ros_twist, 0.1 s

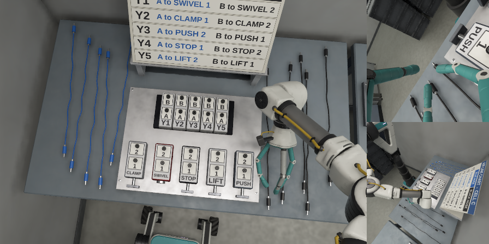R 397 -276 74, -81 -9 -57, 57 6 -82, 33, tips 0 -23 199, 20 12 199, -20 12 199. Base. Camera 304 -14 1083, 24 4 -97, 16 -99 -1

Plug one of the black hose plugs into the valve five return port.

twist: {linear: {x: -0.053, y: -0.002, z: -0.054}, angular: {x: 0.00, y: 0.00, z: 0.00}}
gripper: {position: 0.020}
thumb: {thumb_x: 0.000, thumb_y: 0.000, thumb_z: 0.000}
index: {index_x: 0.000, index_y: 0.000, index_z: 0.000}
middle: {middle_x: 0.000, middle_y: 0.000, middle_z: 0.000}
cmd_vel: {linear: {x: 0.000, y: 0.000}, angular: {z: 0.00}}
